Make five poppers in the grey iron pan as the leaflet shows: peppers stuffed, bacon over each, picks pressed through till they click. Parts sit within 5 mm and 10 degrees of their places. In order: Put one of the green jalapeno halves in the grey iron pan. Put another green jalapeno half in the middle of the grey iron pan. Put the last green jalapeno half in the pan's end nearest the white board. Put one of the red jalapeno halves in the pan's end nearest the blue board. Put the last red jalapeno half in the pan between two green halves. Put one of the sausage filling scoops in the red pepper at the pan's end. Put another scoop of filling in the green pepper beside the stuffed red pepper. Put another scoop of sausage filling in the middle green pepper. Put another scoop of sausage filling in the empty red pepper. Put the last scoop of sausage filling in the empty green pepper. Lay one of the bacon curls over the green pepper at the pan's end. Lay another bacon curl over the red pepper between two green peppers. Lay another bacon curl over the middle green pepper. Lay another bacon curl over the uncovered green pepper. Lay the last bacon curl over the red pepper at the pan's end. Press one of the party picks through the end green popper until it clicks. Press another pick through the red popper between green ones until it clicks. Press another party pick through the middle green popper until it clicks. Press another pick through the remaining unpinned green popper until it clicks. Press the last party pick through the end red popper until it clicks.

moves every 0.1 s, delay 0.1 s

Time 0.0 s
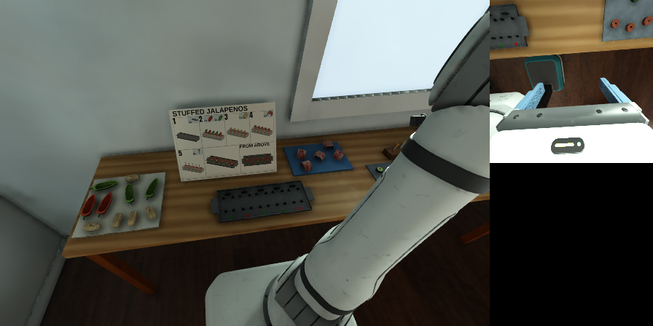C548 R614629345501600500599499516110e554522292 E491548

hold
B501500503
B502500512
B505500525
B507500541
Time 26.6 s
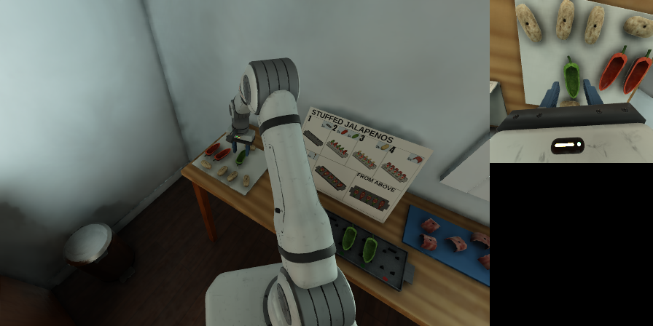C548 R495677419500600500406500535047e512558350 E491548

hold
hold
hold
R500505500
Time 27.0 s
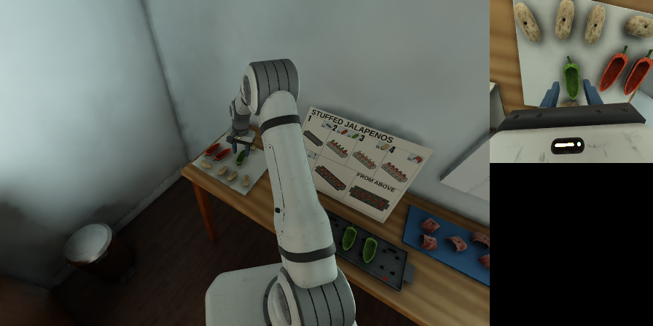C548 R495678419499600500406499535047e512558350 E491548

R500510500
R500516500
R499518500
R500516500
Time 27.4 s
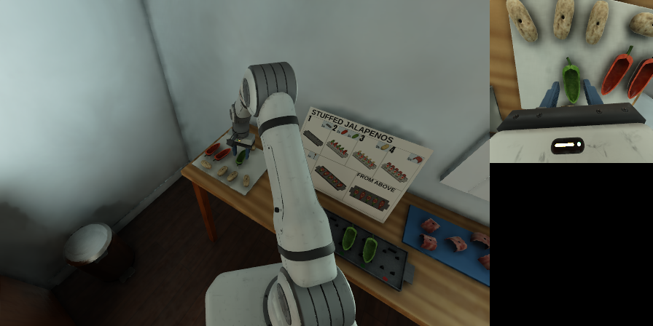C548 R495683419499600500406499535047e512562353 E491548

R500511501
R500507500
R500504500
R500502500
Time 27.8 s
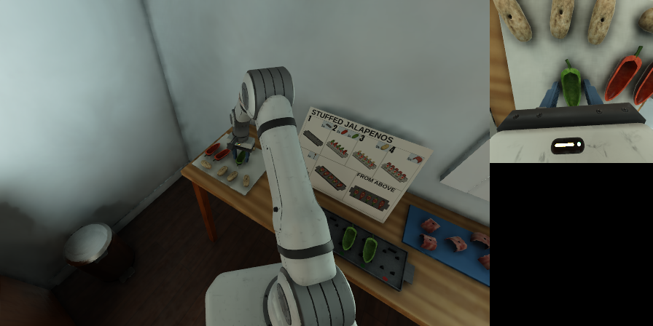C548 R495687419499600500406499535047e511564354 E491548

hold
R500500500500500500483
R500499500
hold
hold
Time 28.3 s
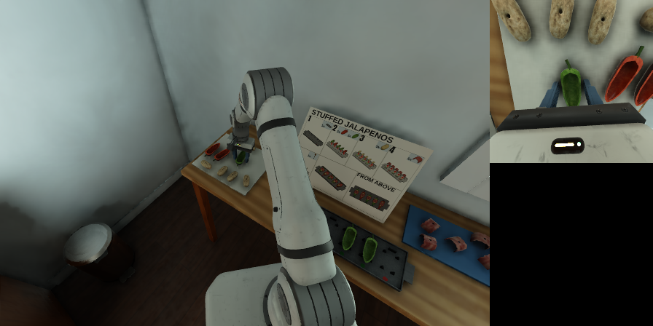C548 R495687419499600500406499535037e511564354 E491548

hold
hold
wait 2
R500493500
R500484499
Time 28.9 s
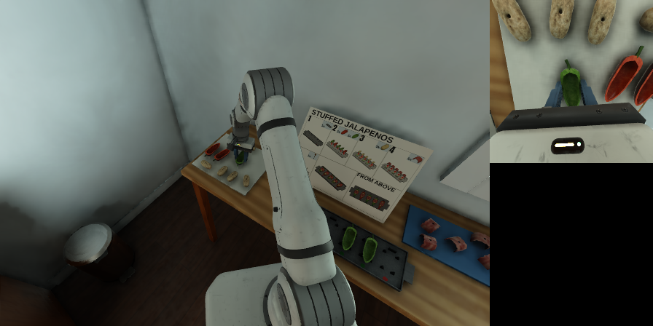C548 R495685419499600500406499535034e512564354 E491548

R501470498500502500500
R504462495500507500500
R514466484500522500500
R524478472499538500500
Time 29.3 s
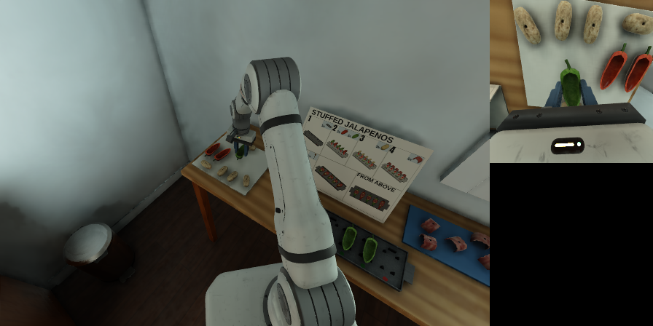C548 R499672415499600501416499554034e514554347 E491548

R531490465499546500500
R533497463499548499500
R534500462500548499500
R534499462500548500500
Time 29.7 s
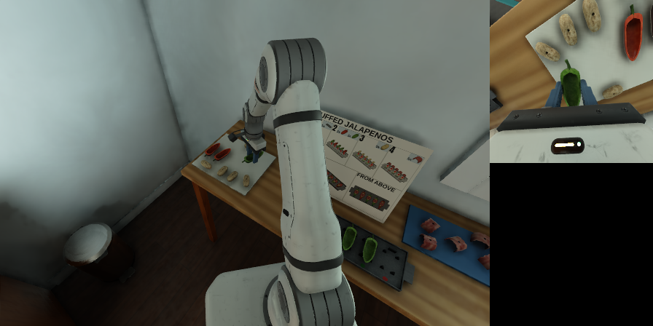C548 R511671402500600501462499592034e521544339 E491548

R534499462499548500500
R535500464499548500500
R535500465499548499500
R534500465500549500500
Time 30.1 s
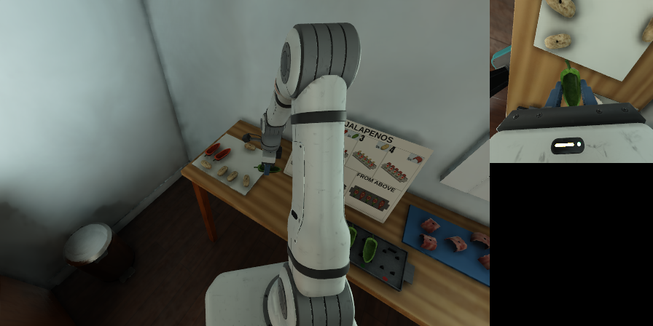C548 R527671385500600501539499592034e528537331 E491548

R534500464500549500500
R533501464499548500500
R533500463499548499500
R532500462499548499500
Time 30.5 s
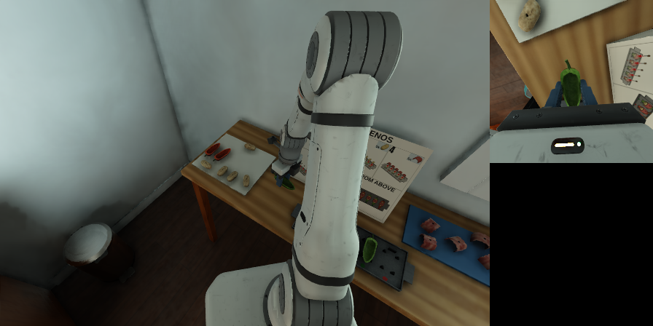C548 R541671370501600500589499545034e536532324 E491548

R533499462500548500500
R534498464500548500500
R533499465500548500500
R531501467499546499500
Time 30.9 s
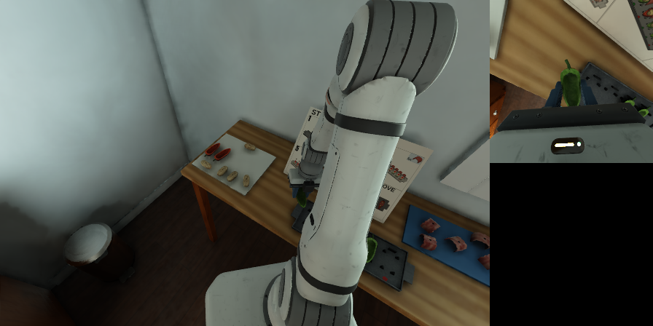C548 R555671355500600500597500477034e543529316 E491548

R525507473499538499500
R519513480499529500500
R511517489500517500500
R505515495500507500500
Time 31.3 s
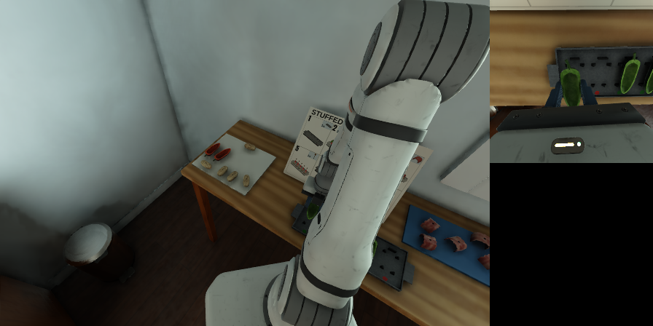C548 R562675348500600500583500445034e549530316 E491548

R501511498
R500506500
R500503500500500499500
hold
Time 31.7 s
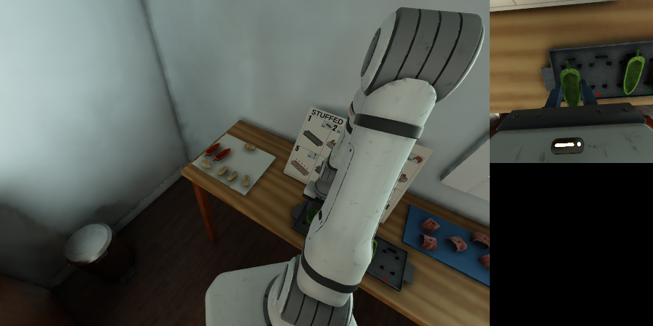C548 R562679347501600499583499444034e551532319 E491548

hold
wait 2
R500505500
R501510500
R501515500
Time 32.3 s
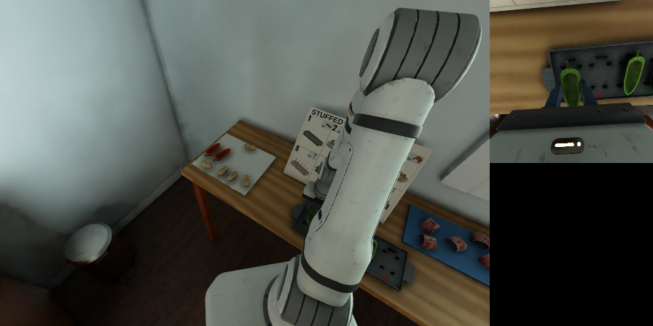C548 R562681347501600499583499444034e551533322 E491548

R501516500
R500515500
R501512500
R500508499
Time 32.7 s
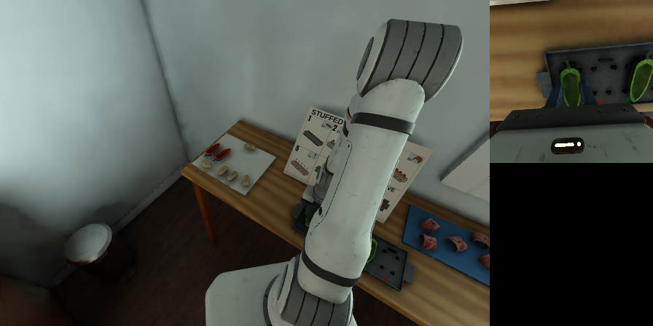C548 R562686347501600499583499444034e554537327 E491548

R500505500500500500514
R500502500500500500513
hold
hold
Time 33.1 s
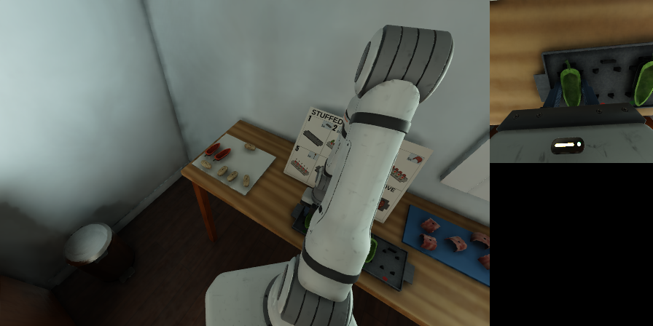C548 R563688347501600499583499444047e555538329 E491548

hold
hold
R500494500
R500485500
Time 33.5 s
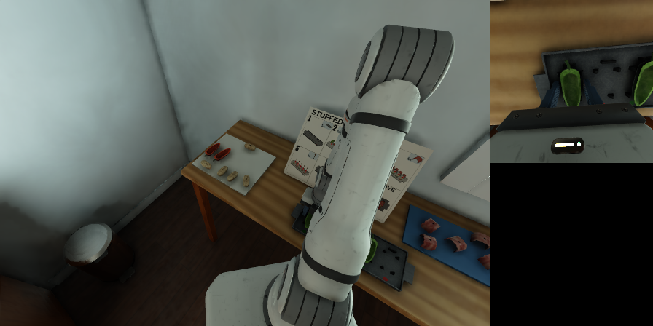C548 R563687347501600499583499444047e554538328 E491548

R498470501500498500500
R493461506500493500500
R477466519500479500500
R462478532500465501500
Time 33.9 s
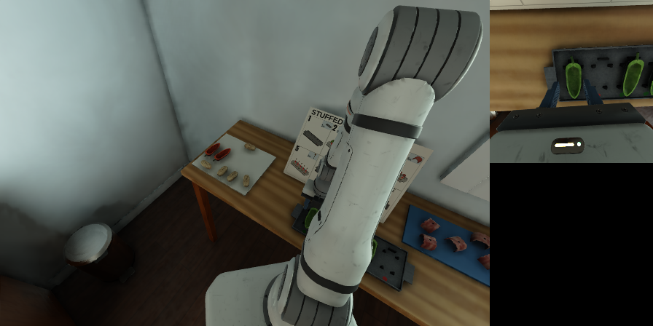C548 R556673353501600500592499462047e546529317 E491548

R453491541499456501500
R451497543500453500500
R451499543500453500500
R451499544500453501500
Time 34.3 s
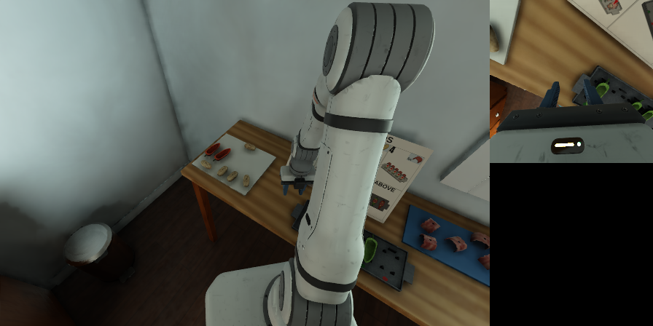C548 R536671370501600500596499527047e535531322 E491548

R450501544500452501500
R449502543500452501500
R449502542500452501500
R449501542500453501500
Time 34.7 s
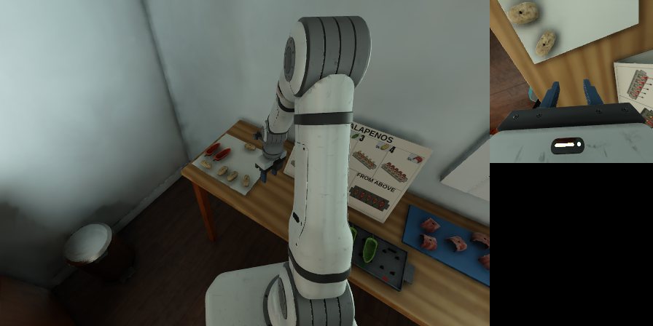C548 R515671388501600500557500582047e524537331 E491548

R450501543501453501500
R449502544501453500500
R449502543501452500500
R450502542500453501500
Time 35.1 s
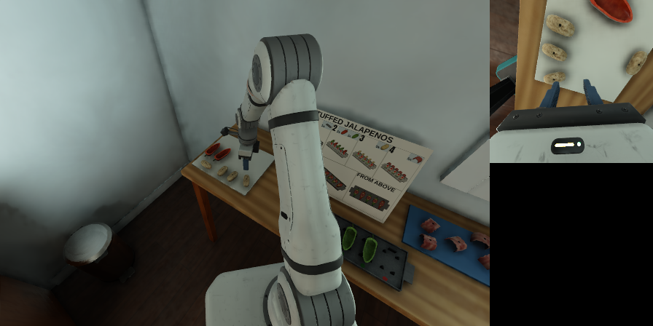C548 R497671403501600500501499600047e513546340 E491548

R452502541500454501500
R454502539500455500500
R461504534501462500500
R471507528501471501500
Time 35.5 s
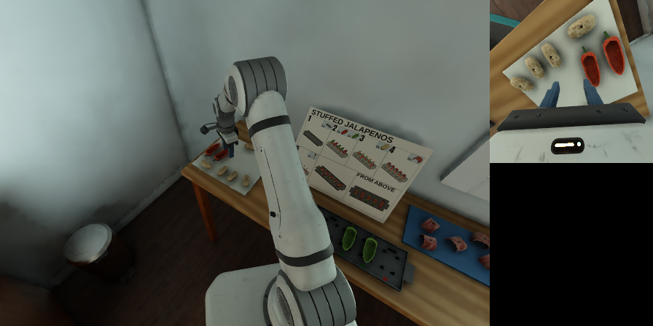C548 R476673420500600500438500578047e504559348 E491548

R483510518501483501500
R492512509500492501500
R497510502
R500506501
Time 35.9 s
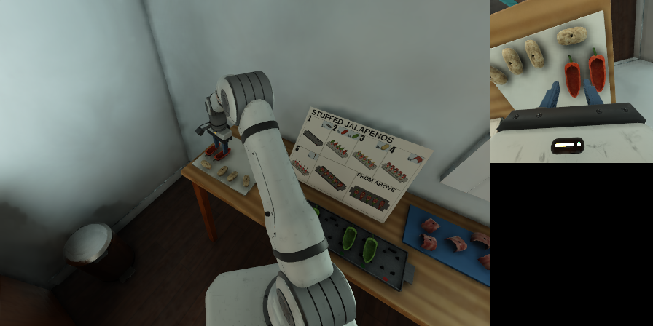C548 R473677424499600500429500571047e501566352 E491548

R500502500501500500500
hold
hold
hold
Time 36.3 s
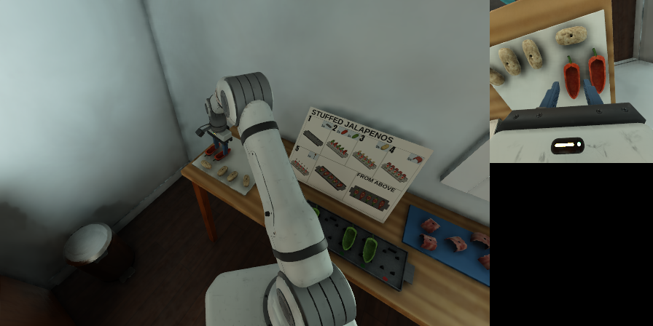C548 R473677424500600501429499570047e501566352 E491548

R500504500
R500508500
R500511501
R500511501
R500512500
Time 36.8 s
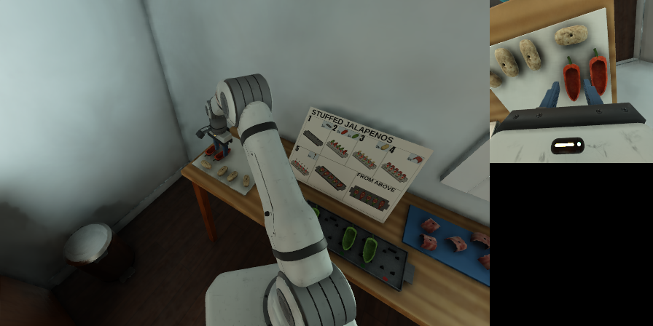C548 R473681424500600501429499570047e500568353 E491548

R500512500
R500510500
R500508500
R500507500
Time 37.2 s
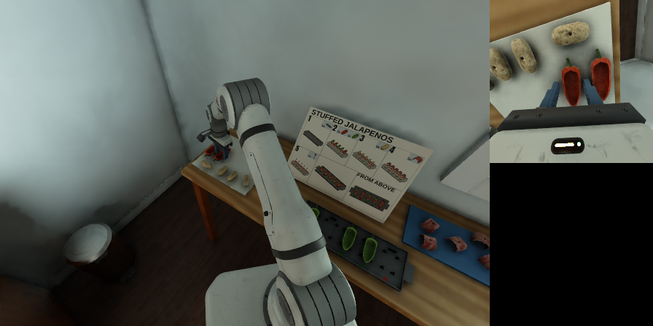C548 R473685424500600501429499571047e500571355 E491548

R500505500
hold
hold
R500500500500500500483
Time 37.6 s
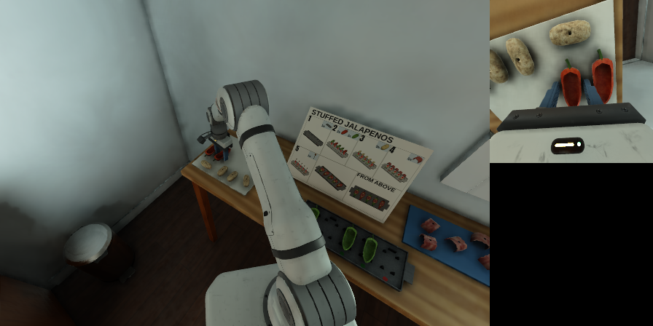C548 R473687424500600501429499571047e499572355 E491548

R500500500
hold
hold
hold
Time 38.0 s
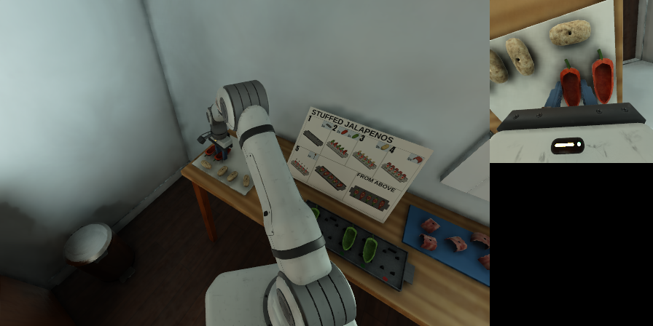C548 R473687424500600501429499571034e499572355 E491548

hold
R500493500
R500484499
R502470498500501500500
R507462495500504500500
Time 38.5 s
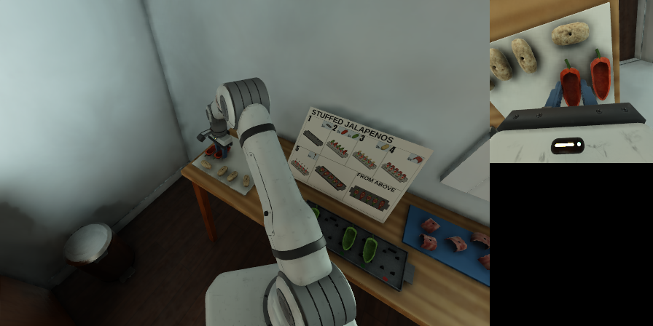C548 R473679424499600501430499571034e500568353 E491548

R522465483500513500500
R538477470499522500500
R548489461499528500500
R551497458499530500500
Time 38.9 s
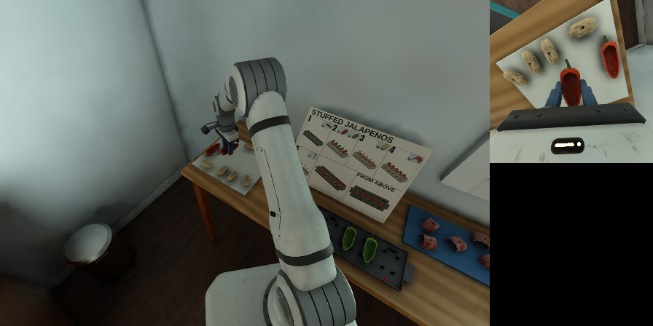C548 R486670414499600501452499587034e508553345 E491548

R551500457500530499500
R551500458500530499500
R551499459499530500500
R552499459499530500500
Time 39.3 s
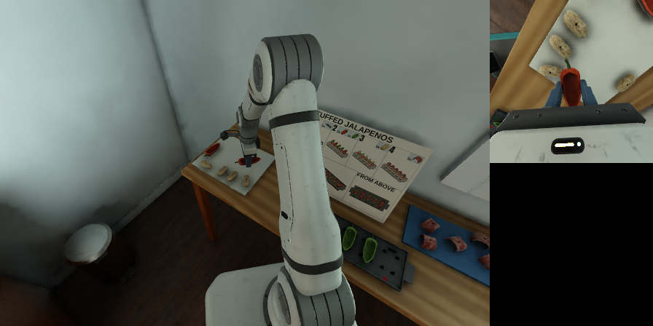C548 R508670396500600501493499600034e519542336 E491548

R553498459499530500500
R553498458500530499500
R553499458500530499500
R552500458499530499500
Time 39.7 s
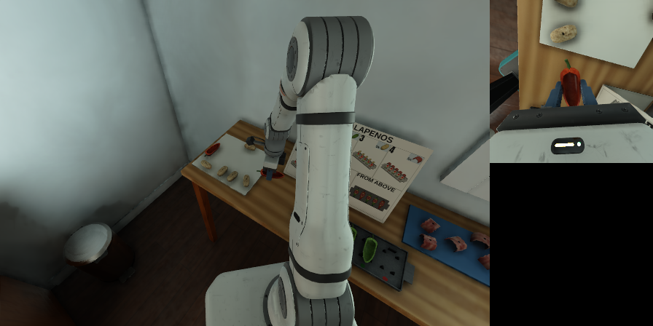C548 R532670377500600501541499591034e531534327 E491548

R551501459499530500500
R551502461500530500500
R552501461500529499500
R552500461499529499500
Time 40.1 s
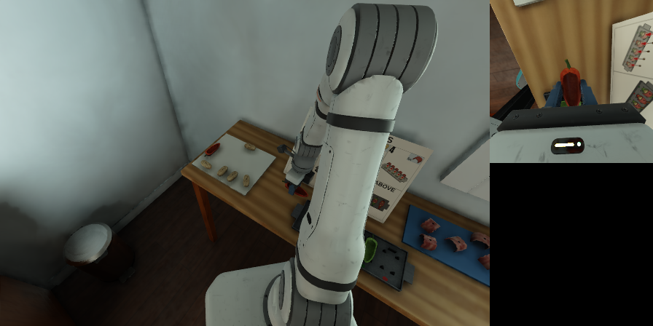C548 R554670360500600501576499565034e542530319 E491548

R552499460499530499500
R552499458499530500500
R551499458500530499500
R551500459500530499500
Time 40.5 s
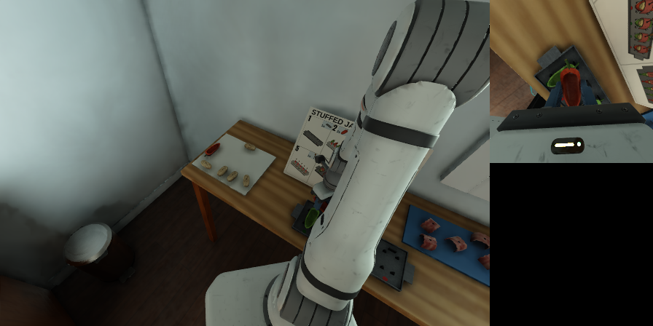C548 R575670343500600501596499527034e553527310 E491548

R551501460499530499500
R553501459499530500500
R554501459499530500500
R554501459499530499500
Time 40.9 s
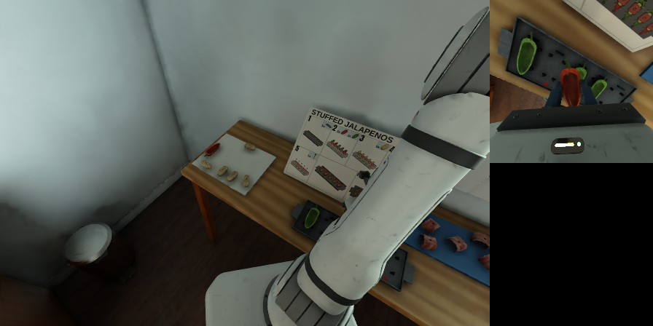C548 R596671326500600501599500483034e564528301 E491548

R553501459499529499500
R551502460499528499500
R543507467499523499500
R531514477499517500500
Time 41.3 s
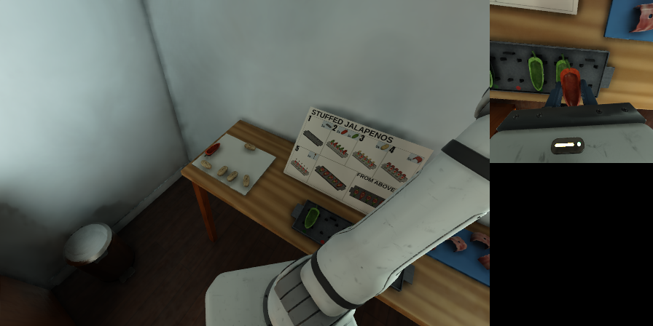C548 R615673311500600500586500449034e575530293 E491548

R518516488499510500500
R509515495
R503510499500501499500
R501506500
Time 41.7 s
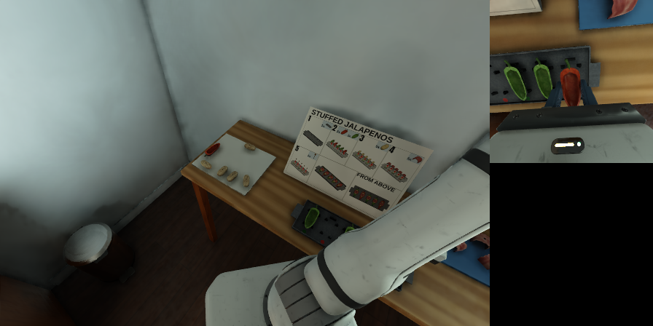C548 R618678308500600500583499444034e583534293 E491548

R500503500
hold
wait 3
R500505500
R500510500
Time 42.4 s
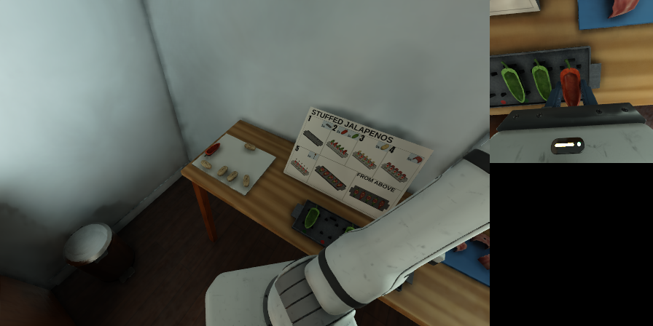C548 R618679308501600500582499443034e584535294 E491548

R501515500
R501517500
R500515500
R500512500
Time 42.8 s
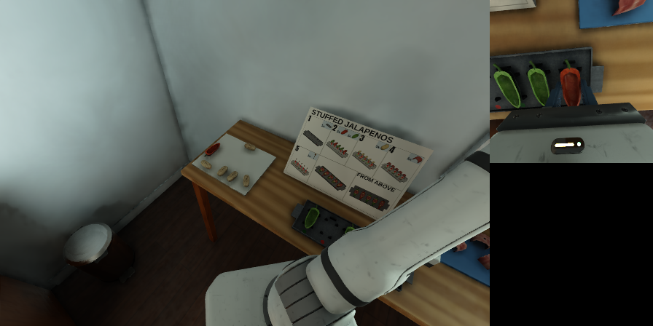C548 R618686308501600500582499443034e589540296 E491548

R500508500
R500505500500500500514
R500502500500500500513
hold
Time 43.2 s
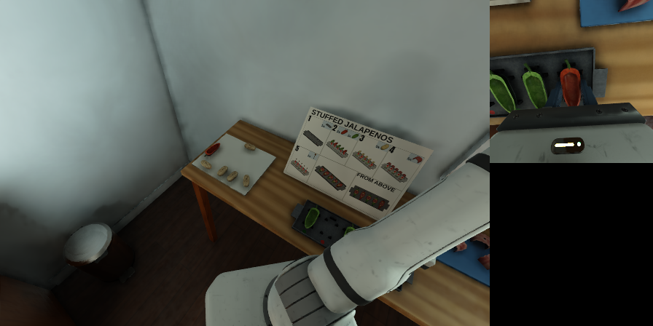C548 R618688308501600500582499443035e591541297 E491548

hold
hold
hold
R500493500
